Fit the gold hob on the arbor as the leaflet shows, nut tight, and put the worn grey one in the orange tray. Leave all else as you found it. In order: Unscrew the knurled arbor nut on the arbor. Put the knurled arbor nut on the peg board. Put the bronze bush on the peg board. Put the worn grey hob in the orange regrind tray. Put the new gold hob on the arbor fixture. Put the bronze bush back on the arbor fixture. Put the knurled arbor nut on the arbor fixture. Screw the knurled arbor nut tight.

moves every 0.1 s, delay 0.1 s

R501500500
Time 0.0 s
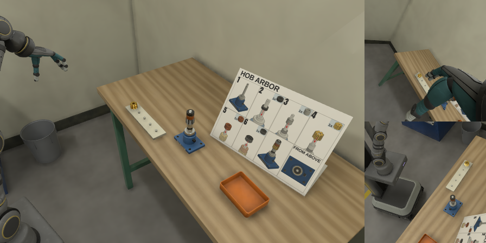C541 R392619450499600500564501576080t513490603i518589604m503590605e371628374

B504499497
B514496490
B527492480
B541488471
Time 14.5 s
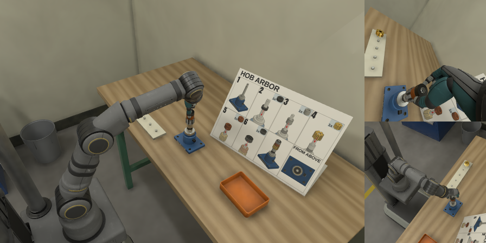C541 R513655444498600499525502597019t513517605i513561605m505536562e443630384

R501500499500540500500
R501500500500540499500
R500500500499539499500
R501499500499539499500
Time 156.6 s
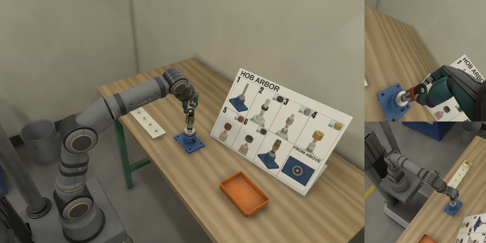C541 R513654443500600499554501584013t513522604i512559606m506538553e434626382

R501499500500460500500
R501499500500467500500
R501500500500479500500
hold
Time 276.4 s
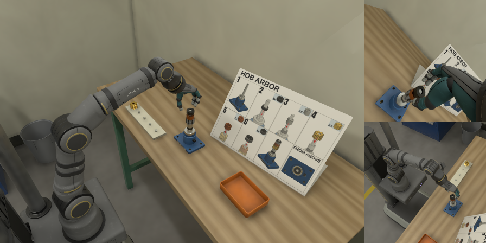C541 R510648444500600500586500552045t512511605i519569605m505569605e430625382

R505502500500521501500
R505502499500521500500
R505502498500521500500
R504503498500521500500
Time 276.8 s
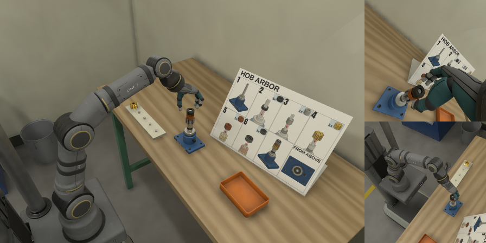C541 R512649443500600500596500529048t512509605i520570605m505569605e431626384

R504503499500521500500
R503504500500521500500
R503504500500521500500
R502504500500521500500
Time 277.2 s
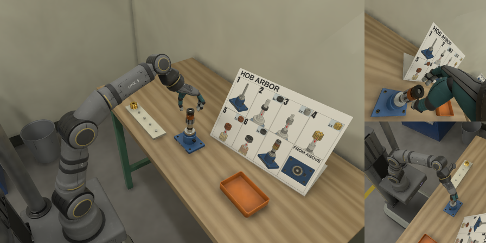C541 R513650443500600500600500505048t512509605i520570605m505569605e432627387

R501504500500521500500
R501505500500521501500
R501505500500520501500
R501505500500519501500
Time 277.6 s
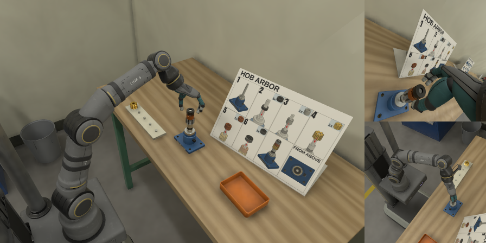C541 R513652443499600501598501480048t512509605i520570605m505569605e434629392

R500504501500517500500
R500502500500515500500
R500502500500511500500
R500501499500507500500
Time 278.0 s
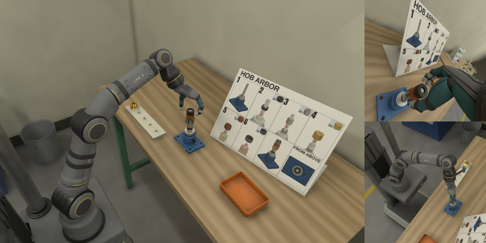C541 R513653443499600501592501461048t512509605i520570605m505569605e437631396

hold
hold
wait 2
Rt500504500i500495500m500495500
R502499499
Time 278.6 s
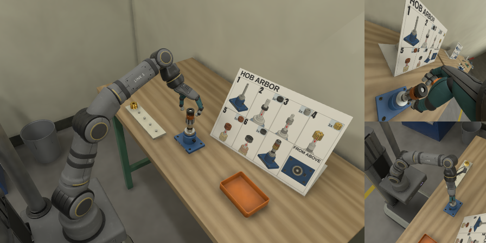C541 R513653443499600501590501457048t512509605i520569605m505569605e438632398

Ri500495500m500495500
Rt500504500i500495500m500495500
Rt500505500i500495500m500495500
Ri500494500m500495500
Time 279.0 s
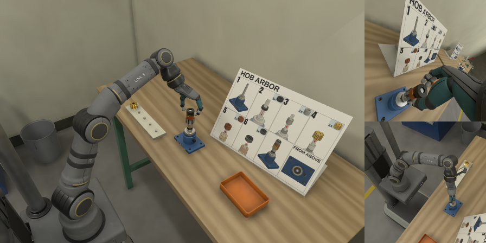C541 R513653443499600501590501457037t512513605i520563605m505563605e438632398

Rt500505500i500494500m500495500
Rt500506500i500494500m500495500
Rt500506500i500494500m500495500
Rt500507500i500499500m500501500
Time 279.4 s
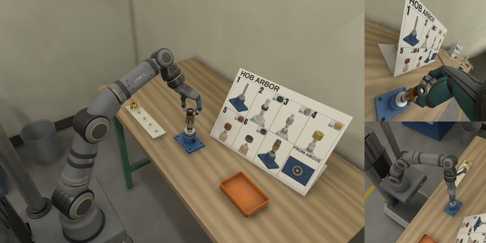C541 R513653443499600501590501457025t513519605i520557606m505558606e438632398

Rt500506499i499497499m500498499
Rt501512497i499494498m500494498
Rt501516495i498490497m500490497
Rt501517495
Rt501518494i499489497m499490496
Rt501518495
hold
Rm500491497
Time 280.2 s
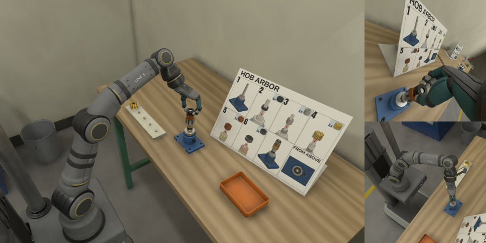C541 R513653443499600501590501457022t513521605i521556605m505557605e438632398

hold
hold
R501500500500496500500
R501500501500493500500
R500501500500487500500
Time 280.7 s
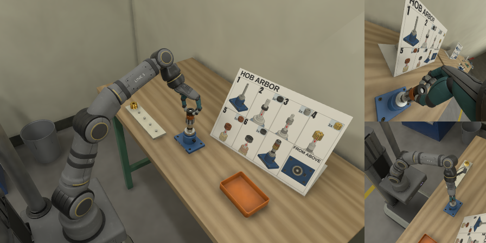C541 R513653443499600501591501458022t513521605i521555605m505557605e438632398

R500501500500484500500
R500501500500479500500
R500500500500477501500
R500500500500475500500
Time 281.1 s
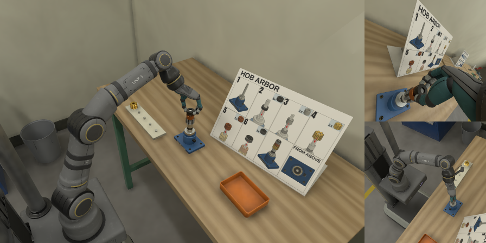C541 R514653443499600501596501474022t514521605i521555605m505556605e435630394

R500501500500475500500
R500501500500475500500
R501501500500475500500t496517494
R501501500500475500500
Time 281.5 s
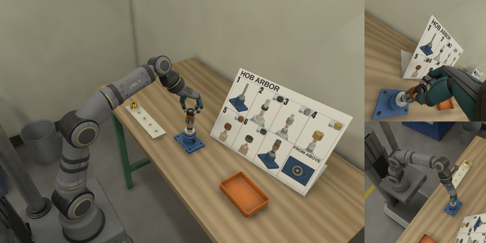C541 R513653443499600500600501502021t518522605i521555605m504556605e432627388

R500500500501475500500t493517494
R500500500501475500500
R500499501500475501500
R500499501500474500500
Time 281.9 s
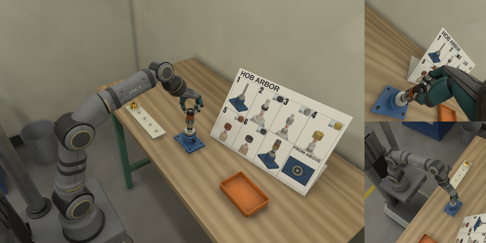C541 R514653443499600500595501530021t517522604i521556606m504555605e431626384

R500499500500475500500t492517495i498489497
R501499498500480500500
R501499498500485500500
R501499498500489500500t490516495
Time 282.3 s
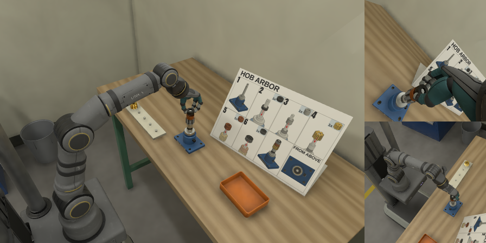C541 R513653444499600500583501555020t518522604i521554605m504556605e431626382

R501499499500491500500
R502499498500492500500
R503498497500491501500t490516495i499493498m501491497
R503498496500486500500
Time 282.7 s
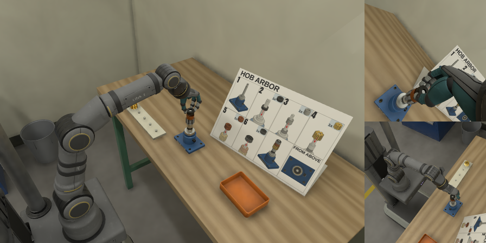C541 R513653444499600500576501565019t517523604i520552605m504556605e432626382

R503499496500481500500
R503499495500477500500
R504499495500477500500i499496499
R505499495500481500500
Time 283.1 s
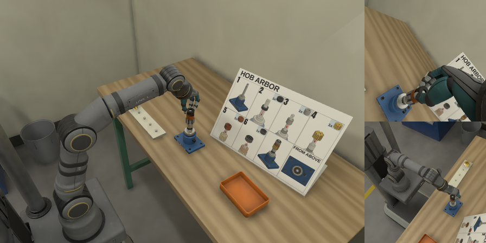C541 R512653445499600500563501578017t517524604i520550605m506557606e434626382

R506499495499486500500
R506499495499490500500
R506499495499491500500
R506499496500492500500
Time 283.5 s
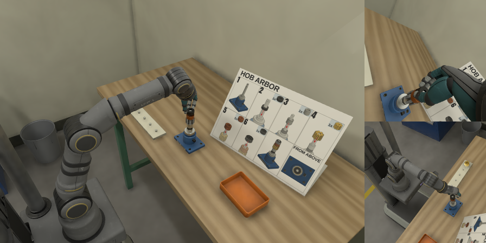C541 R512653445499600499546501589015t519525604i520550605m506556605e437627383

R506499496500491500500
R505499496500487500500
R506499497499482500500
R506499497500477500500
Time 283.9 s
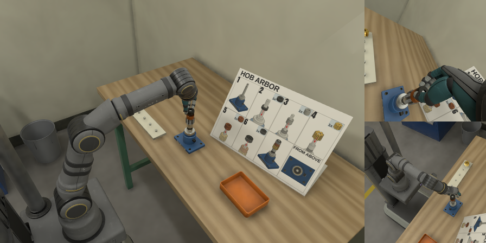C541 R512653444499600500536501593016t519525604i520551605m506556606e439628384

R506500497500476500500i500497499m500490496
R506500497500477500500
R506500497500479500500
R506500497499485500500t494513495i498495498m499492497
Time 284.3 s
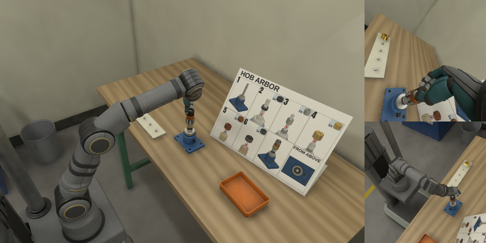C541 R512653444499600499510501600014t520526604i520551605m506555605e446632385

R507501497499491500500
R506501497499495500500
R506500497500497500500
R505501498500497500500
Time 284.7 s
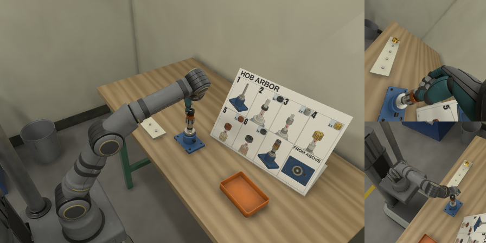C541 R512653444499600499495501600012t523528603i519551605m506555605e451635387

R506501498500497500500
hold
hold
hold
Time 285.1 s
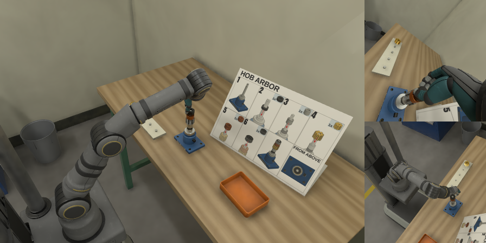C541 R512653444499600499491500600012t523528603i519551605m506555605e453636387

hold
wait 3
R502501500500500500500
hold
hold
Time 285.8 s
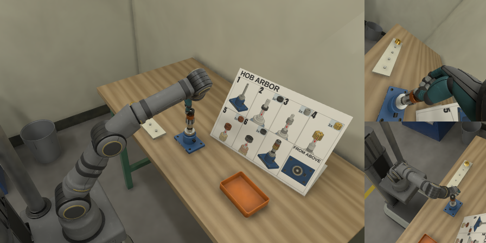C541 R512653444499600500490500600011t523528603i519551604m506555605e453636387

hold
R501500500500500500500
hold
hold
Rt493511497i500496499m499493497
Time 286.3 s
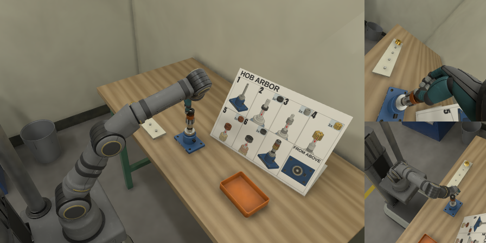C541 R511653444499600500490500599010t522528603i519549604m506554605e452635387

hold
Rt494509498i500499500m500494498
Rt492499500i500506501m500501499
Rt491489501i501514501m501508500
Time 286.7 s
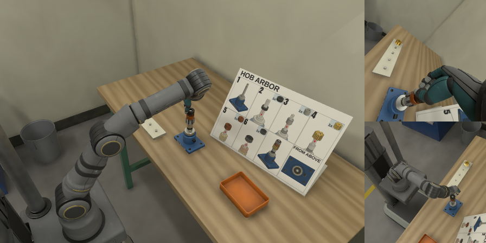C541 R511653444499600500490500599009t522529603i519547604m505554605e452635387

Rt491486501i501515501m500510500
R503501500t491488501m500509501
Rt493492500
Rt497497500m500501500
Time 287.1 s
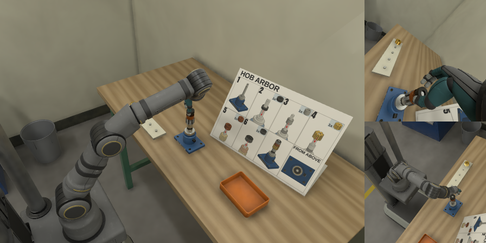C541 R512653444499600500490500599034t514516604i520562605m505563605e452635387

Rt501500500
Rt502502500
hold
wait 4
R503500498499507500500
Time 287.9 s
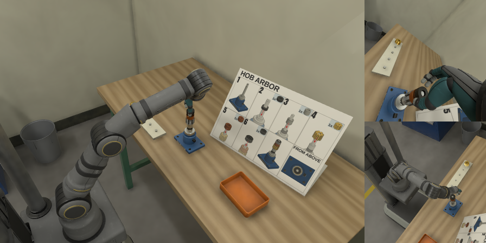C541 R512653444499600500490500600037t512514604i520563605m505564605e452635387

R505500497499514500500
R505500497499523500500
R503500498499529500500
R501499500500535500500
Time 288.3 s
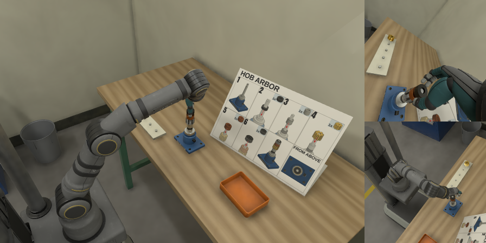C541 R513653444499600499507501600037t513514604i520563605m505564605e449633386

R501499500500539500500
R500499500500541499500
R500500500500542499500
R500499500500542499500
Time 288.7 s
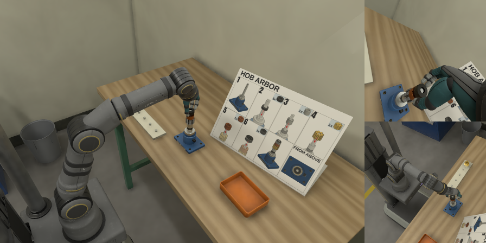C541 R513653444498600499550502587037t513514604i520563605m505564605e438628383

R500499500500542500500
R500499500500543500500
R500499500500543500500
R500499500500543499500
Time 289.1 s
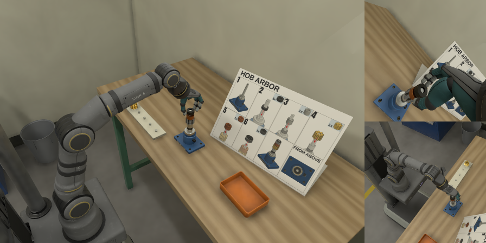C541 R513653443498600500585502552037t513514604i520563605m505564605e432626382

R501499500500543499500
R501499500500543500500
R501500500500542500500
R500500500500540500500
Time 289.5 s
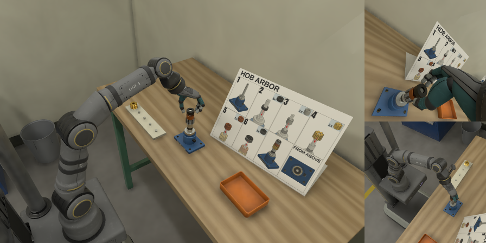C541 R513653443498600501600502505037t513514604i520563605m505564605e432627386

R500500500500536499500
R500500500500530500500
R500500500500523500500
hold
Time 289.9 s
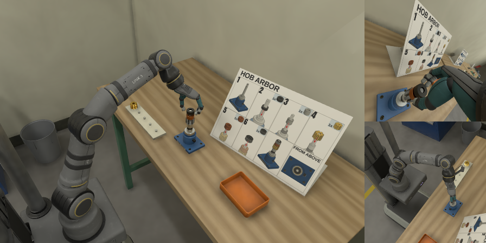C541 R513653443499600501594501465037t513514604i520563605m505564605e436630395

R500500500500506500500
hold
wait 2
Rt500505500i500496500m500496500
hold
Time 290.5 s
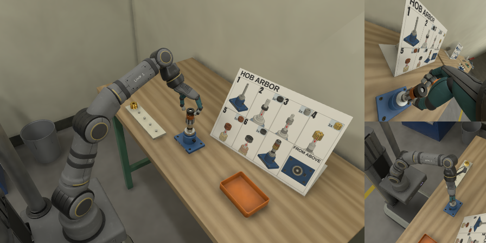C541 R513653443499600502590501457037t513514604i520563605m505564605e438632398

Rt500505500i500496500m500496500
Rt500504500i500496500m500496500
Rt500504500i500496500m500496500
Rt500504500i500498500m500501500
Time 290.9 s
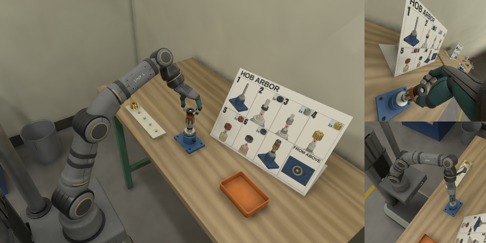C541 R513653443499600501590501457027t513520605i520559605m505559605e438632398

Rt500501500i499500500m500499500
Rt500505499i499498500m500497499
Rt501506498i499497499m500496499
Rt500505499m500497499
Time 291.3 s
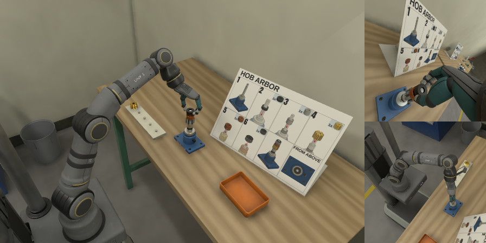C541 R513653443499600501591501458024t513521604i520558605m505559605e438632398

Rt500505499i500496499m500496499
hold
Rt500506499
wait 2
R500500500500497500500m500496499
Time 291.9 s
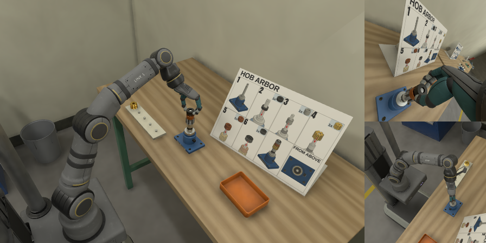C541 R513653443499600501591501458024t513521604i520558605m505559605e438632398

R500500500500493500500
R501500499500488500500t501507499
R501500499500484500500
R501500499500481500500
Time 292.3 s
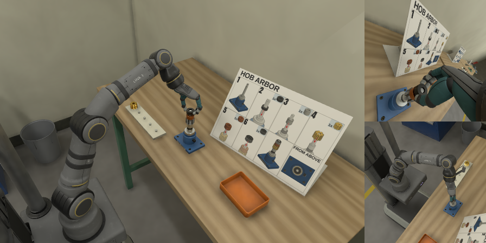C541 R513653443499600501594501466024t513521605i520558605m505558605e437631396

R501501499500478500500
R501501499500477500500
R501500499500476500500t500508498i499496499m500496499
R501500500500476500500
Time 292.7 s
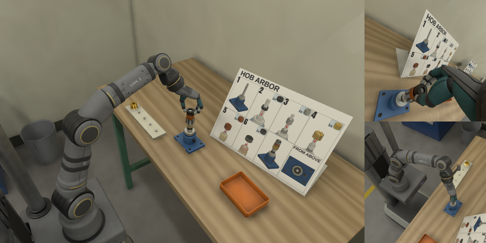C541 R513653443499600501600501490024t513521605i520558605m505558605e434628391

R501500500500476500500
R501500500500476500500
R501500500500476500500
R501500500500476500500
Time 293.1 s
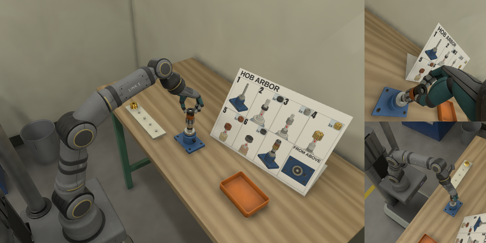C541 R513653443499600500598501518024t513521604i520557605m506558605e432627386

R501500500500476500500
R501501500500476500500
R501501500501476501500
R501501500501476501500
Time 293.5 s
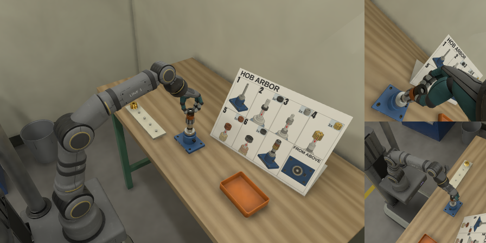C541 R513653443499600500589501545024t512521604i520557605m506558605e431626383

R501500500500476500500
R501500500500476500500
R501500499500476500500
R501501499500476500500
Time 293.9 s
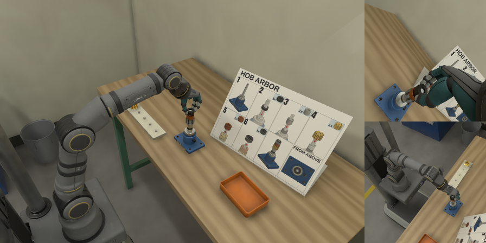C541 R513653443499600500573501568024t512521604i520557605m506558605e432626382

R501501499500476500500
R501500500500476500500
R501500500500477501500
R501500500500478500500
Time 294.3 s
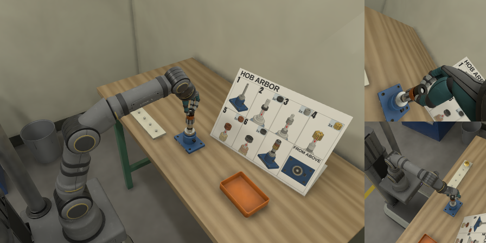C541 R513653443499600499552501586024t512521604i520557605m506558605e436627383

R501500500500480500500
R501500500500483500500
R501500500500487501500
hold
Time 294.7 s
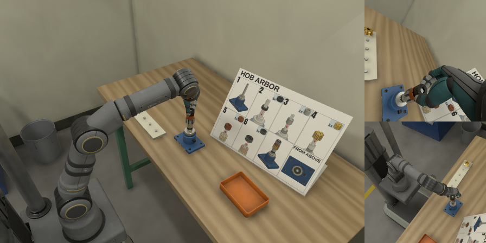C541 R513653443499600499531501595024t513521604i520557605m506558605e441629384

hold
R500500500500499500500
hold
hold
hold
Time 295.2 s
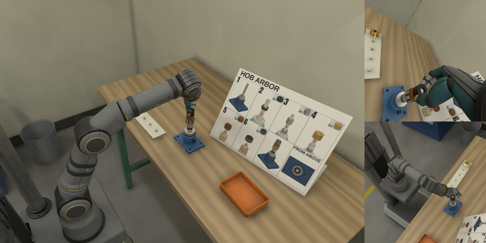C541 R513653443499600499526501597024t513521604i520557605m506558605e442630384

Rt500504499i500499500m500498499
Rt501500500i500499500m500499500
Rt500499500i500501500m500501500
R501500500t500499500i500502500m500502500
Rt500498500i500503500m500503500
Rt500497500i500503500m500503500
Rt500495500i500504500m500504500
Rt500496500
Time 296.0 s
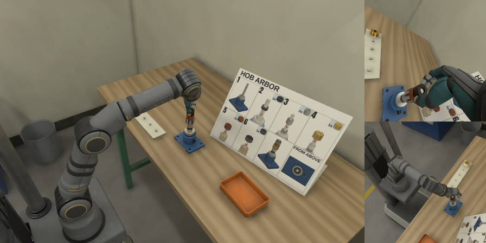C541 R513653444499600499526501597030t513518605i520560605m506561605e443630384

Rt500498500
Ri500501500
R500499500500502500500i500501500
R501499500500505500500
R501499500500509500500
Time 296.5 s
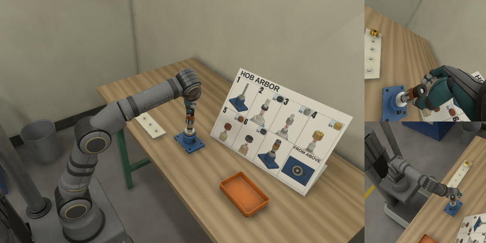C541 R513653444499600499526501596036t513514605i520563605m506564605e442630384

R501500500500514500500
R500500500500518500500
R500500500500521500500
R500500500500523500500
